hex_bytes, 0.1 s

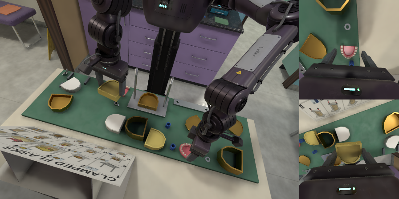R -86 421 383, 0 100 0, -90 0 43, 78. L 231 546 224, 0 100 0, -45 0 -89, 80. Base. Camera 1466, 10 77 63, 99 -12 0

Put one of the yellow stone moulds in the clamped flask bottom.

74B74370A8038177A06D480080080080080080045D800800800
